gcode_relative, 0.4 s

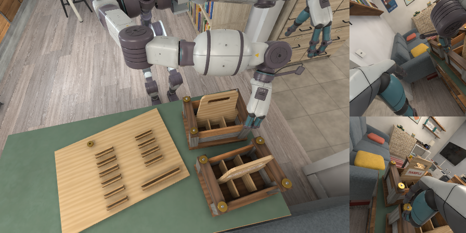R 868 201 912, 1 0 -100, 73 -68 0, 18, tips 22 39 152, 34 77 154, 8 78 154. L 680 499 1045, 0 1 -100, -100 -1 0, 119, tips 21 14 152, 30 -130 154, 6 -130 154. Camera 1088 -155 1523, -49 11 -86, 34 94 -7

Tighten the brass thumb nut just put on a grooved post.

T1 G91 G1 X3.3 Y0.0 Z-1.2 A0.3 B0.4 C-12.5 S20.2
T1 M100 (thumb) 0.6 -17.7 4.9
T1 M100 (index) 2.2 9.1 1.5
T1 M100 (middle) 0.0 9.5 2.6
T2 G91 G1 X-0.1 Y0.1 Z0.0
